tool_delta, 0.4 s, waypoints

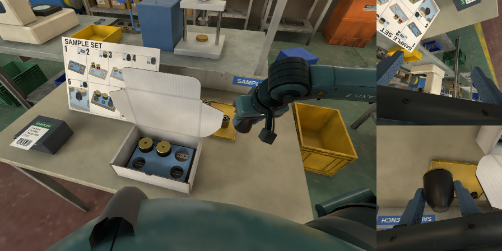R 165 367 342, -4 92 39, -99 0 -10, 47. L -410 92 353, -35 78 52, -84 -1 -55, 110. Base. Head -17 49. Camera 548, 0 75 66, 100 0 0

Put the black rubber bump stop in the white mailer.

R538622514511500526489 L500500500 B500500500
